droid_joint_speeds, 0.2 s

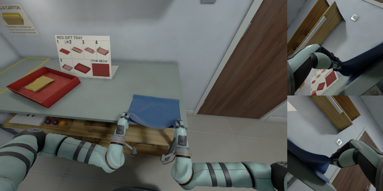R joints 48 41 -90 116 -22 -121 145, 460 -100 829, 90 0 -43, 43 0 90, 0, tips 10 37 104, 18 39 105, 4 39 104. L joints 49 50 -90 120 -22 -116 147, 471 147 831, 89 0 -47, -47 0 -89, 0, tips 13 -34 106, 20 -42 105, 3 -40 106. Torso joints 193. Base. Head 8 36. Camera 178 12 1312, 67 11 -73, 14 -99 -3

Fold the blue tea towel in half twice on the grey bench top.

[0.22, 0.15, 0.13, 0.33, 0.44, 0.05, -0.20, 1.00, 0.000, 0.000, 0.000, 0.000, 0.000, 0.000, 0.000, 0.000, 0.000, 0.18, 0.18, 0.19, 0.32, 0.37, 0.17, -0.26, 1.00, 0.000, 0.000, 0.000, 0.000, 0.000, 0.000, 0.000, 0.000, 0.000, -0.002, 0.000, 0.000, 0.00, 0.00, 0.00]
